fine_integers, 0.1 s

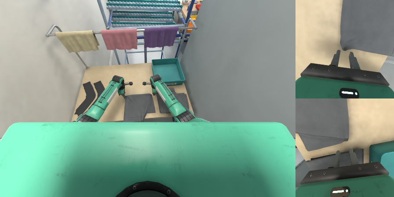R 611 -60 89, 5 0 -100, 100 8 5, 30. L 596 227 86, 1 -1 -100, -100 -5 -1, 30. Base. Head 0 62. Camera 121 1 900, 47 0 -88, 0 -100 0
61149,-6009,8875,21064,22857,575,2957,59580,22690,8588,-22815,21596,-131,3023,0,0,0,-9,10823

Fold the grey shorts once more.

61150,-6009,8866,21065,22858,573,2957,59494,22663,8750,-22816,21597,-128,3024,-10,-12,0,-21,10820
